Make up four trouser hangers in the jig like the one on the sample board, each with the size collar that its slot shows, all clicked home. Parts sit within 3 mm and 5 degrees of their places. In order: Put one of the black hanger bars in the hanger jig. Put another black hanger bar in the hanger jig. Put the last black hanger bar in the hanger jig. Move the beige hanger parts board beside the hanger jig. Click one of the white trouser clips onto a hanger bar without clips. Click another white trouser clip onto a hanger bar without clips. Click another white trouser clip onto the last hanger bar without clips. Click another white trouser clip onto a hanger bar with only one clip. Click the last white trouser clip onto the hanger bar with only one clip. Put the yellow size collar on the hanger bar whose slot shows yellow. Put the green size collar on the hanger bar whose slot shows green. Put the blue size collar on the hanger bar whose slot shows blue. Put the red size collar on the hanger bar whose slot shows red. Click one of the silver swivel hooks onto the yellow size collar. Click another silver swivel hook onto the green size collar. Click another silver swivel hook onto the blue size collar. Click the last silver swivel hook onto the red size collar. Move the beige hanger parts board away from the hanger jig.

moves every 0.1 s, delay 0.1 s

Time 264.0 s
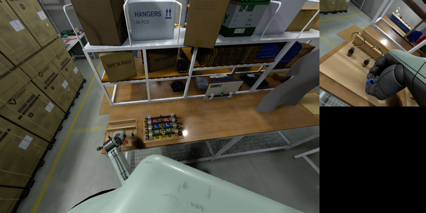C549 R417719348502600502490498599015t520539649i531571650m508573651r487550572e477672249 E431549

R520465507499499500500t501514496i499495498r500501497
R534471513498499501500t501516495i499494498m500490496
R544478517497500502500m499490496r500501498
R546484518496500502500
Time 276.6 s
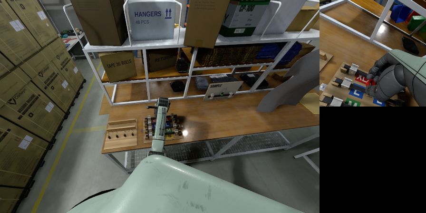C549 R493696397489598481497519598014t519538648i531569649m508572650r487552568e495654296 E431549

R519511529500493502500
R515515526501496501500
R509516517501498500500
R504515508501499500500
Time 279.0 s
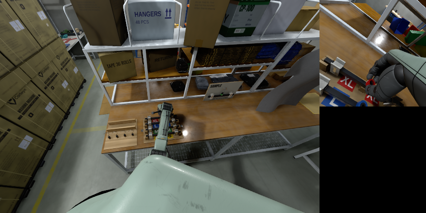C549 R499710405501600502490498599014t520538648i531570649m508572650r487552568e495657291 E431549

R501507499
R501506500
Rt500513496
hold
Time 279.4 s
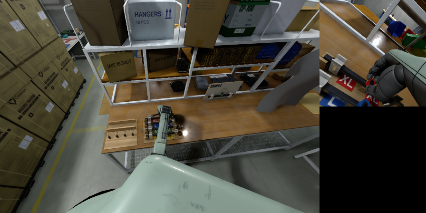C549 R499712405503600505489496599014t520538648i531570649m508572650r487552568e494658289 E431549

hold
R500501499t500507498i499498499m500496498
R500501500t501500500i500500501m500499500
Rt500499500i500501500m500501500
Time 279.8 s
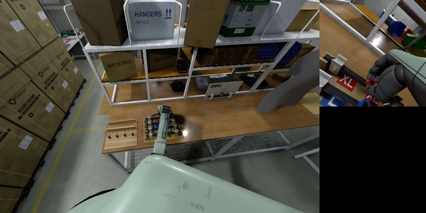C549 R499712405503600505489496599015t520537648i531570650m508573650r487552568e494658289 E431549

hold
Rt500499500i500501499m500501500
Ri500501500m500501500
Rt500495500i500506500m500505500r500500501
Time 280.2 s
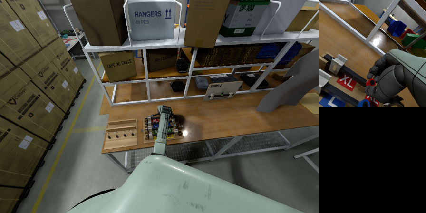C549 R499712405503600504489496599018t521536648i531572649m508574650r487552568e494658290 E431549

R501495500t499492500i500510500m500510499r500498505
R501487499t499494500m500507500r500497508
R500481499t499498500r500497508
R500479500r500499506
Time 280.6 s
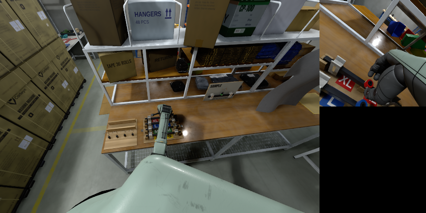C549 R500707405503600505490496599034t520529648i531581649m508583650r487549575e494658289 E431549

R500484500r500500504
R500493500
hold
hold
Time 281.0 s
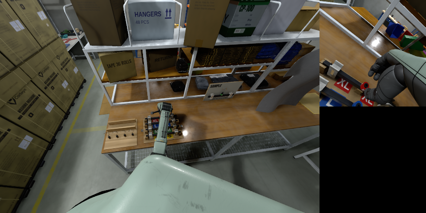C549 R500703405503600504490496599033t519530648i531582649m508582650r487549579e494658290 E431549

hold
Rt500499501i499503501m500499499
Rt500489502i498515503m499489493
Rt500474502i496530502m499477473
Rt500468500i492534499m500472451
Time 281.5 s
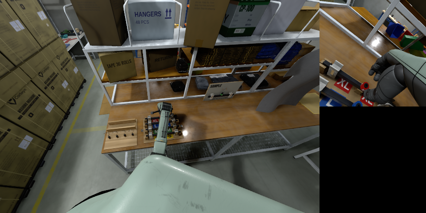C549 R500703405503600504490496599046t519518650i529598653m507569639r487549579e495658290 E431549

Rt500469497i493525497m500484453
Ri497514497m500495473
Ri496505498m501500489
Rm501500496
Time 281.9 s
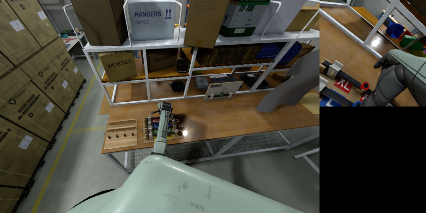C549 R500703405503600504490496599081t519488648i522624649m507553592r487549579e495658290 E431549

hold
R499499499t500505501i499499500
R493496495t500509501i500496501
R485492489500500501500t500511501i500493502
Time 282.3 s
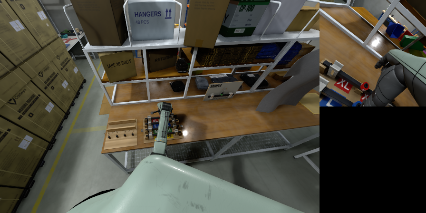C549 R498702404503600504490496599076t519492649i519623649m508553590r487549579e494658289 E431549

R475492484499500504500t500511500i500491501
R468493480499499507500t500511500i500489501
R464493476498499510500t500511500i500489500
R461493473497500512500t500511500i500490500
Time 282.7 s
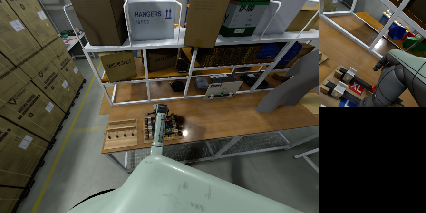C549 R485698395493600503489496599056t519507649i520610650m508553590r487549579e491662282 E431549

R462496472497500513500t500511500i500490500
R462499471497500514500t500511500i500490500
R463499472497500515500t500510500i500490500
R462499474497499514500t500509500i500490500
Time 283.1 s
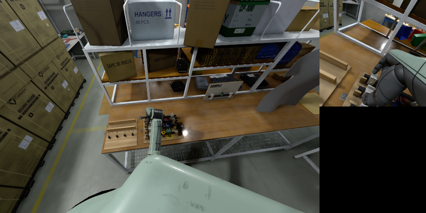C549 R467697383473596500490497600036t519520649i520597650m508553590r487549579e488667272 E431549

R461500473497499514500t500508500i500490500
R460501473497500514500t500509500i500489500
R461508473498500511500t500507500i500493500
R464516474499499508500t500503500i500493500
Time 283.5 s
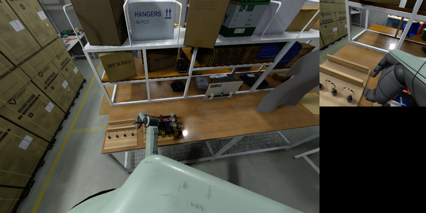C549 R448697371456590497490499600019t519530649i520584650m508553590r487549579e485670261 E431549

R478525484499500505500t500499499i500496499
R493530496t500505499i501492499m500500498r500500499
R500528502t500502500i500498500m500500499r500500501
R501522502t501504499i501495499r500499500
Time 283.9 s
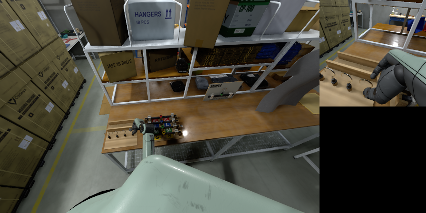C549 R442709367452588496490500600013t519533648i520578650m508553589r487549579e485671256 E431549

R501512500t500499500i500502500m500500501r500500501
hold
hold
Rt500499501
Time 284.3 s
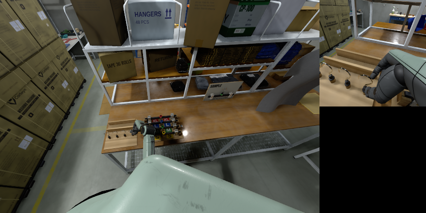C549 R443712367452588496490499600014t519533648i521579650m508553590r487549580e485671256 E431549

hold
hold
R493508498t500503500i500498500
R487517497t500506500i500496500
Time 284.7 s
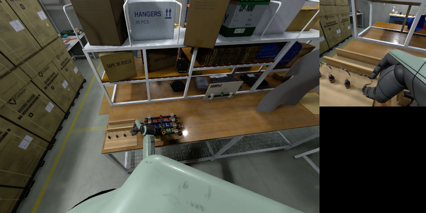C549 R441714367452588496490499600014t519533649i521579650m508553590r487549580e484671255 E431549

R490520497501499500500t500506500
R496519498t500505500i500496500
R499512499t500505500i501496500
Rt500505500i501496500
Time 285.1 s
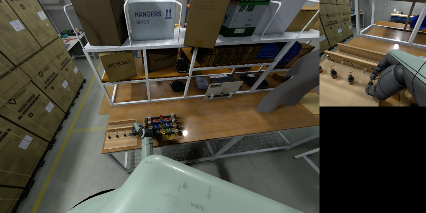C549 R439721366452588496489499599005t520540649i521574650m508553590r487549580e484671254 E431549

Rt500502500i501496500
Rt500500499i500496500
Ri500496500
Ri500496500
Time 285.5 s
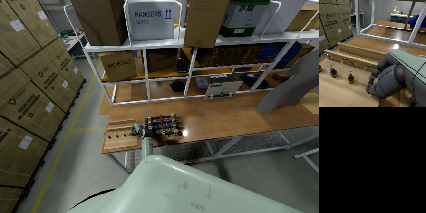C549 R439721366452588496489499599002t520540649i522570650m508553590r487549580e484671254 E431549

Rt500504499i500499499
Rt501509498i501495498m500500498r500500498
Rt501514496i502491496m500499496r500500496
Ri502489496
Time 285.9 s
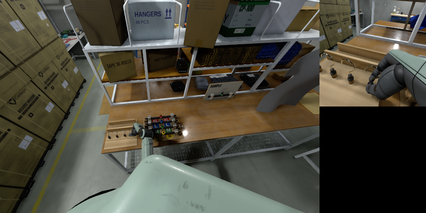C549 R439721366452588496489499599000t520542648i522569650m508552588r487549578e484671254 E431549

R500494500m500500496r500500496
R500483500t501511497m500500496r500500497
R500470500m500500496r500500497
R500459500m500500496r500500497
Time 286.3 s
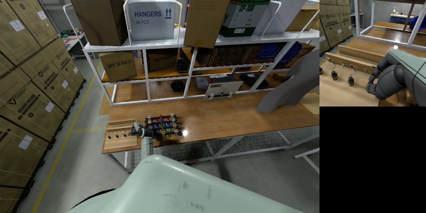C549 R439714366452588496489498599000t520543648i522568649m508552583r487549574e484671254 E431549

R503454500
R508452500499500500500m500500496r500501497
R519458500
R535470499m500501497r500501497
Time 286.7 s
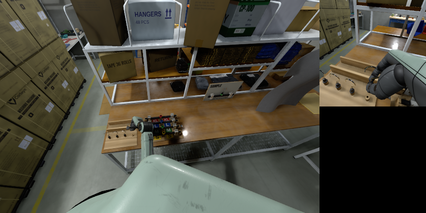C549 R443694366452588497490498599000t520543648i522568649m508552578r487550570e485671257 E431549

R546481498
R551487498m500501498r500501498
R553491499
R554495501
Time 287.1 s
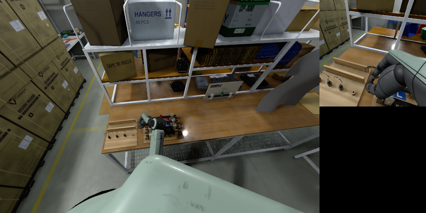C549 R464687365452588496490498599000t520543648i522568649m508554576r487551568e489670259 E431549

R555499501
R556503499500499500500
R555507499
R552511499
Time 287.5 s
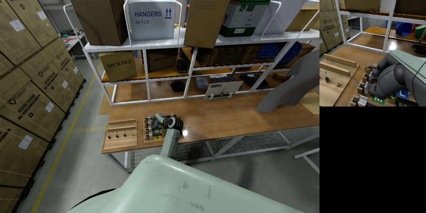C549 R489688364451587496489498599000t520543648i522568649m508554576r487551568e496669263 E431549

R545517499
R535525498
R523527498
R509524498
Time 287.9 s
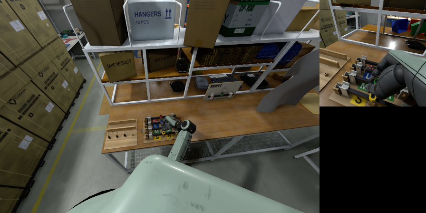C549 R505698364451587496489498599000t519543648i522568649m508554576r487551568e501668265 E431549

R501516499
R499507500
R500501500500500499500
R500500500
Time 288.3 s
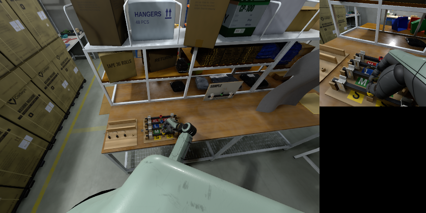C549 R505702364452588496489499599000t519543648i522568649m508554576r487551568e501668264 E431549

hold
R501501499500502499500
R502501497499504497500
R502503497499504497500
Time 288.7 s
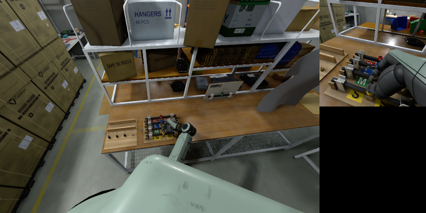C549 R506703363454589497492500600000t519543648i522568649m508554576r487551568e500669263 E431549

R501506498
R500507499
Rt502511497r500501500
hold
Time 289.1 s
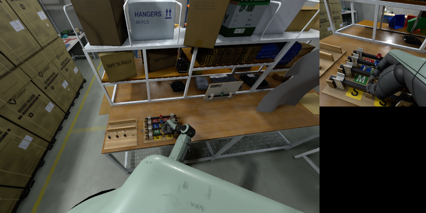C549 R506705363454589497493500600000t520543648i522568649m508554576r487551567e499669262 E431549

hold
hold
hold
hold
R500499500
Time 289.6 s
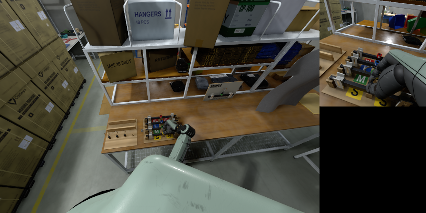C549 R506705363455589497493500600000t520543648i522568649m508554576r487552568e499669262 E431549

hold
hold
hold
R500504500
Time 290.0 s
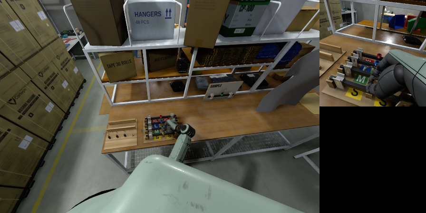C549 R506705363455589497493500600000t520543648i522568649m508554576r487552568e499669262 E431549

R500508501500499500500
R500508500
R500506500
R500505499
